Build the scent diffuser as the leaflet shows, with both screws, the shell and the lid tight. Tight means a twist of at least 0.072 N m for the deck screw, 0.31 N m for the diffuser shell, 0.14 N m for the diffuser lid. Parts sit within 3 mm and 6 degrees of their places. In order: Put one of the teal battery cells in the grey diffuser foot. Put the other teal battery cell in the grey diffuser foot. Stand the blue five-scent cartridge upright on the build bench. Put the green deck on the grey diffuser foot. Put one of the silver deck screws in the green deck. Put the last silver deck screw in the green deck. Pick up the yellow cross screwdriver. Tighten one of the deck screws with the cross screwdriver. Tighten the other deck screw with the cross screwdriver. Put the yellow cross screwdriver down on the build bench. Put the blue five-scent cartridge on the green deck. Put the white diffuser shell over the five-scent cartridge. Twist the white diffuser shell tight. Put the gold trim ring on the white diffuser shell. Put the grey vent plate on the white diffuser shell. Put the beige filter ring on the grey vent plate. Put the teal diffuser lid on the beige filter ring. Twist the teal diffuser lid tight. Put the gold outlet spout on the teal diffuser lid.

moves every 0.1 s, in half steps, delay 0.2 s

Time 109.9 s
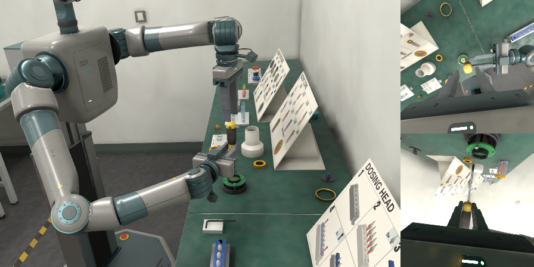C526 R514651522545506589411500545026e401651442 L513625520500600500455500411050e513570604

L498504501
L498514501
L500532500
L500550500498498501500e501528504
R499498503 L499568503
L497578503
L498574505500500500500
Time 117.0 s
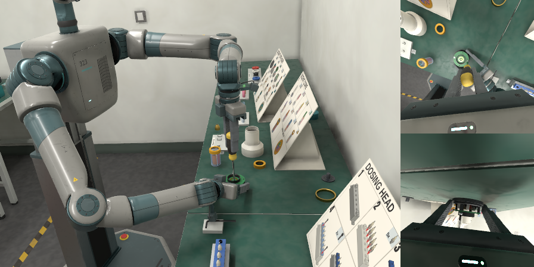C526 R514696530540544580411500545091e409651446 L513653520500600501530501405029e513587604

L498504501496656501500e501498502
L501502502496654501500e501498504
L501502502496654501500e501498502
L500502500496656501500e501498502
L500502500498656501500
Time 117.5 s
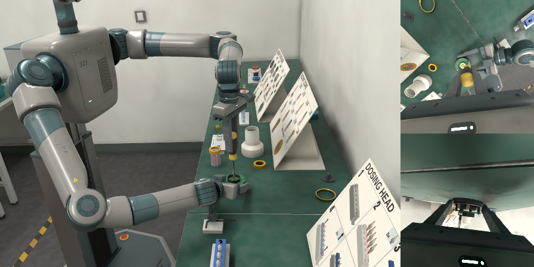C526 R514696530541544580411500545091e409651446 L513654520500600501431501428029e513585604

L499502498498656501500
L499502498498654501500
L499502498498654501500e500498500
L500502500498654501500e500496500
L499502498498656501500e500496500
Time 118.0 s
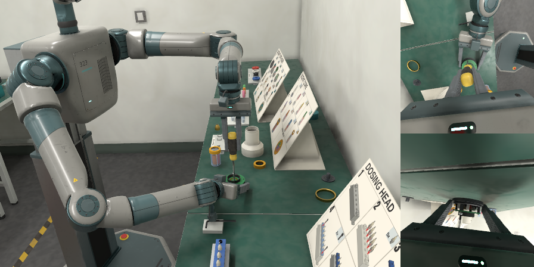C526 R514696530541544580411500545091e409651446 L513654520500600501403500526029e513584604

L497502499498656501500
L497502499498654501500
L497502499498654501500
L497502499498654501500e500500500
L497502499498656501500e499498498
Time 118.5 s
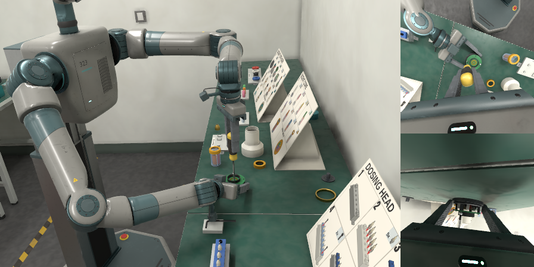C526 R514696530541544580411500545091e409651446 L513654520500600501476499597029e513583604

Re503500503 L497502499498656501500e499498496
L497502499498652501500e499500498
L498502501498616501500
L498502501498570501500
hold
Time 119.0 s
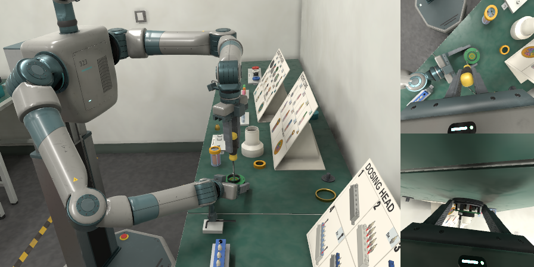C526 R514696530541544580411500545091e409651446 L513654519500600501572500569029e513582604

hold
hold
hold
L498494501
L496486501499492498500
L498484501499452498500
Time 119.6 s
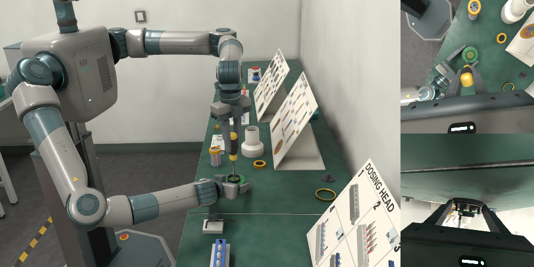C526 R514696530540544580411500545091e409650446 L513654519500600501585500552029e513582604

L499486503499406498500
L500494504500372500500e500500500
L500498504500356500500
L501498504500350500500
L500498504500346500500e500506500
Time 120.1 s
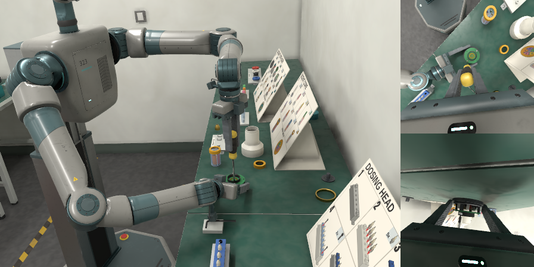C526 R514696530540544580411500545091e409650446 L513652519500600500559500581029e513581604

L500498504500346500500e500504500
L498498505500346500500e500504500
L500498504500346500500e500502500
L499498503500346500500e500504500
L499498503500346500500e500504500
